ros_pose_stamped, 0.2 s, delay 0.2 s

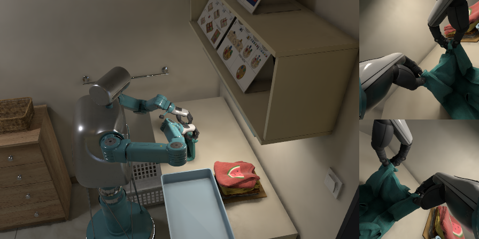R 512 -19 157, 26 7 -96, 92 27 27, 1, tips 17 41 123, 22 58 125, 4 57 125. L 511 114 159, 26 -6 -96, -94 23 -26, 2, tips 17 -42 122, 22 -59 125, 5 -59 125. Base. Camera 169 -1426 1378, 15 79 -60, 98 -21 -3
right_pose: {position: {x: 0.5122, y: -0.0187, z: 0.1575}, orientation: {x: 0.594, y: 0.793, z: 0.106, w: 0.083}}
right_gripper: {position: 0.0011}
right_thumb: {thumb_x: 0.0166, thumb_y: 0.0414, thumb_z: 0.1228}
right_index: {index_x: 0.0218, index_y: 0.0578, index_z: 0.1252}
right_middle: {middle_x: 0.0043, middle_y: 0.0573, middle_z: 0.1245}
left_pose: {position: {x: 0.5107, y: 0.1137, z: 0.1594}, orientation: {x: -0.612, y: 0.780, z: -0.105, w: 0.082}}
left_gripper: {position: 0.0022}
left_thumb: {thumb_x: 0.0170, thumb_y: -0.0417, thumb_z: 0.1225}
left_index: {index_x: 0.0216, index_y: -0.0593, index_z: 0.1247}
left_middle: {middle_x: 0.0047, middle_y: -0.0585, middle_z: 0.1247}
base: {forward: 0.0000, left: 0.0000, turn_left: 0.000}

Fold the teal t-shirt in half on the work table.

right_pose: {position: {x: 0.5125, y: -0.0185, z: 0.1572}, orientation: {x: 0.595, y: 0.793, z: 0.109, w: 0.082}}
right_gripper: {position: 0.0000}
right_thumb: {thumb_x: 0.0171, thumb_y: 0.0547, thumb_z: 0.1173}
right_index: {index_x: 0.0204, index_y: 0.0455, index_z: 0.1202}
right_middle: {middle_x: 0.0039, middle_y: 0.0527, middle_z: 0.1222}
left_pose: {position: {x: 0.5111, y: 0.1138, z: 0.1590}, orientation: {x: -0.611, y: 0.780, z: -0.106, w: 0.086}}
left_gripper: {position: 0.0004}
left_thumb: {thumb_x: 0.0175, thumb_y: -0.0546, thumb_z: 0.1174}
left_index: {index_x: 0.0207, index_y: -0.0483, index_z: 0.1206}
left_middle: {middle_x: 0.0048, middle_y: -0.0536, middle_z: 0.1226}
base: {forward: -0.0719, left: -0.0008, turn_left: 0.006}
